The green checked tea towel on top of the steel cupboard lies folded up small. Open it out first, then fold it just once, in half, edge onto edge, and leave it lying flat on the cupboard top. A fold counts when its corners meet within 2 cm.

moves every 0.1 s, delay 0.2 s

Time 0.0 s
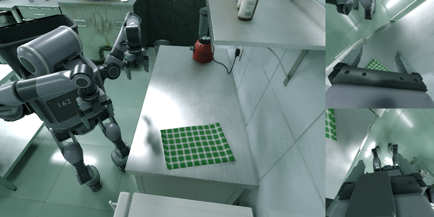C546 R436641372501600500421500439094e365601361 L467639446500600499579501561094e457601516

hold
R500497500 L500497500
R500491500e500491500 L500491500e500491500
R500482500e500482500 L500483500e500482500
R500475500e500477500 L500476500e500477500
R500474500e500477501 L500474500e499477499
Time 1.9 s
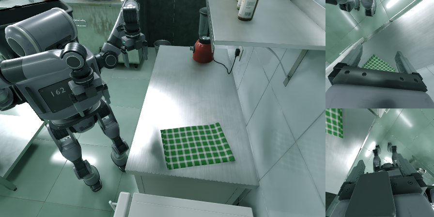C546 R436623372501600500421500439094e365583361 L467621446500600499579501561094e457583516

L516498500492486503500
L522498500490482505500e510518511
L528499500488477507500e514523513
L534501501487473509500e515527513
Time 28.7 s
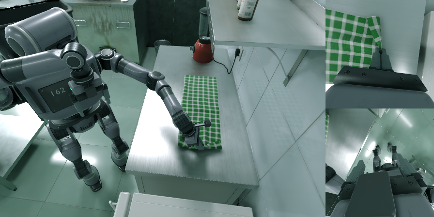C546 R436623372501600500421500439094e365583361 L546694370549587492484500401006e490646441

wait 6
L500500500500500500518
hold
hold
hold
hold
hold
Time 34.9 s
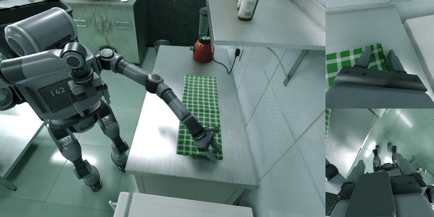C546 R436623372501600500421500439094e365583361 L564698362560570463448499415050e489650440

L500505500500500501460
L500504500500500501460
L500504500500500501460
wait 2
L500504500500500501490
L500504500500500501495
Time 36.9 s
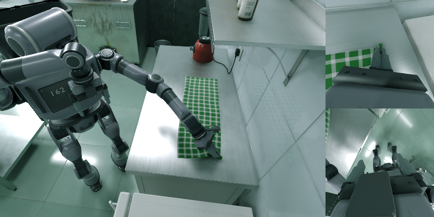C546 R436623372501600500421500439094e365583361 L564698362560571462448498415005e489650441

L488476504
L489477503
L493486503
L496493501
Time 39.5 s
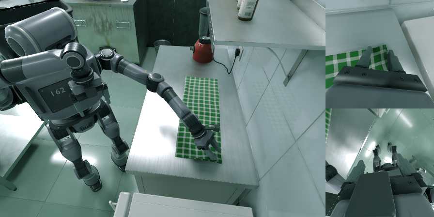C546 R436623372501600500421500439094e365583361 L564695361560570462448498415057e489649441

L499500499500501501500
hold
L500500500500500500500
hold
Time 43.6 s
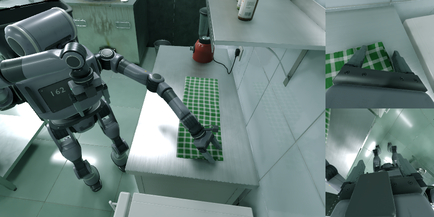C546 R436623372501600500421500439094e365583361 L564698363560570462447499415076e490650442

L503504505
hold
hold
L501504502
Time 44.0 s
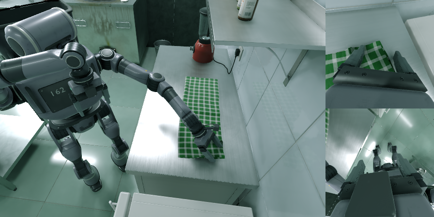C546 R436623372501600500421500439094e365583361 L565698364560570462447499415083e490651444

hold
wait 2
L499504500
L498503497
L495503492
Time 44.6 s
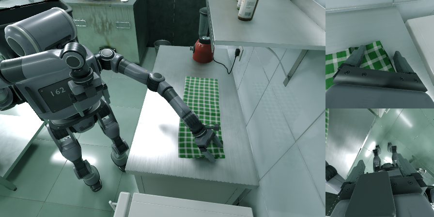C546 R436623372501600500421500439094e365583361 L565698364560570462447499415084e490651444

L492503487
L491503486
L493503489
L495503493
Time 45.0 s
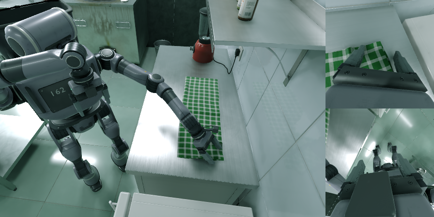C546 R436623372501600500421500439094e365583361 L562698360560570462447499415084e488650440

hold
hold
hold
L500497499500500500500
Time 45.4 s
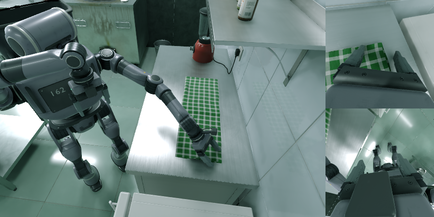C546 R436623372501600500421500439094e365583361 L561698359560570462447499415084e488650439

L499494499500499501500
L497489500499496502500
L493486501498493503468
L489490501498488503500
L486497501499483504500
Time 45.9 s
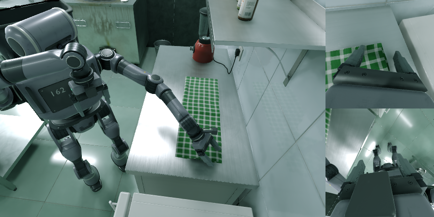C546 R436623372501600500421500439094e365583361 L560695359561571464451498413084e488649439

L487501500499485504500
L491500501499490502500
L496500502499495501500
hold
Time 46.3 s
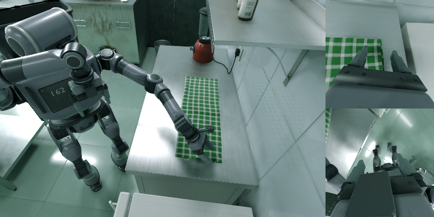C546 R436623372501600500421500439094e365583361 L555693359563574475469494405052e487648437

hold
hold
hold
L503501501501500499500
L505503503502500497500
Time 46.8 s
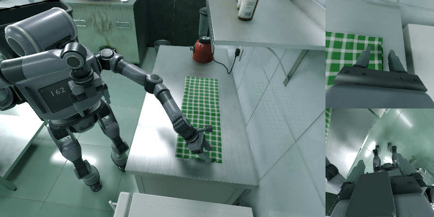C546 R436623372501600500421500439094e365583361 L555693359563574476472494404052e487648437

L507506504502499496500
L506509505501499497500
L504509503
L502508502
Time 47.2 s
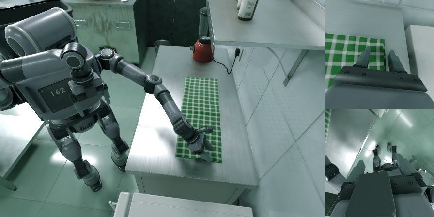C546 R436623372501600500421500439094e365583360 L557695361566572479473497404052e487648436

L500505500
hold
hold
hold
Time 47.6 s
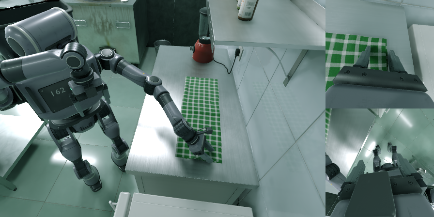C546 R436623372501600500421500439094e365583361 L557697361567571479473497404052e486650436

L500500500500500500476
hold
hold
hold
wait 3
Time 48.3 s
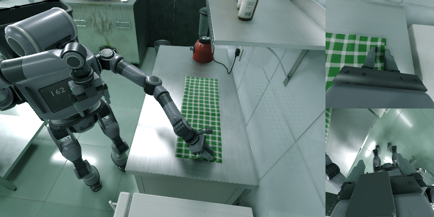C546 R436623372501600500421500439094e365583361 L557697361567571479473497404028e486650436

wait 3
L500500501500500500490
L500500501500500500490
L500501500500500500490
hold
L500500500500500500491
L500500500500500500491
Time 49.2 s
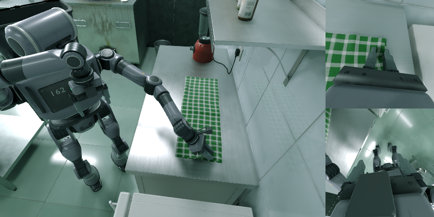C546 R436623372501600500421500439094e365583361 L557698361567571479473497404018e486650436

L500500500500500500495
hold
hold
hold
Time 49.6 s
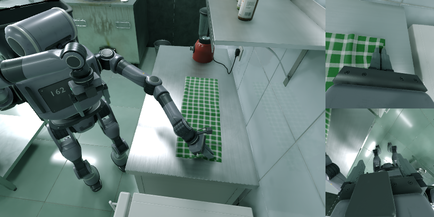C546 R436623372501600500421500439094e365583361 L557697361567571479473497404008e486650436

hold
hold
hold
hold
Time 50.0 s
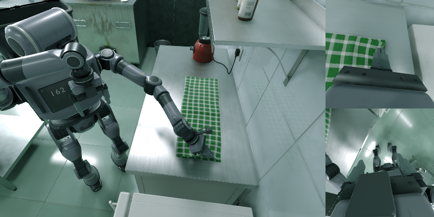C546 R436623372501600500421500439094e365583360 L557697361567571479473497404002e486650436

hold
L498496501
L495490502
L492480503
L489475503
L490478503
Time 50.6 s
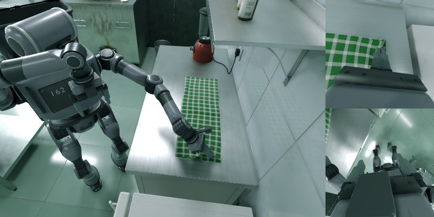C546 R436623372501600500421500439094e365583360 L556693362567571479473497404002e488649439

L493485502
L497493501
hold
hold
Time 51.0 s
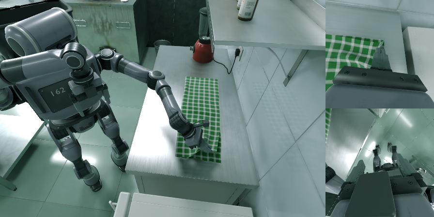C546 R436623372501600500421500439094e365583360 L552686363567571479473497404002e491646442

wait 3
L496495501500498502500
L491489502500496505500
L483480503500492509500
L477475505499488512500
L471473507499483515500
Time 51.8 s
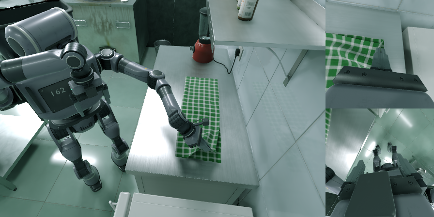C546 R436623372501600500421500439094e365583361 L550683363564574481476496403002e491644441

L468476508500479517500
L466481508500477517500
L467485508500475516500
L468488508501473515500
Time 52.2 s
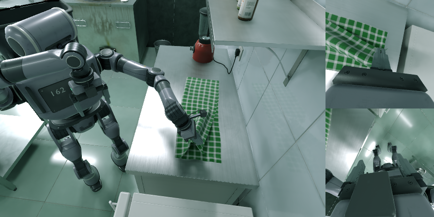C546 R436623372501600500421500439094e365583361 L537673366549587495502492400002e488637436

L468491507502472514500
L465494507503471512500
L464498508504469511500
Re501500500 L464503509505468509500e488495486
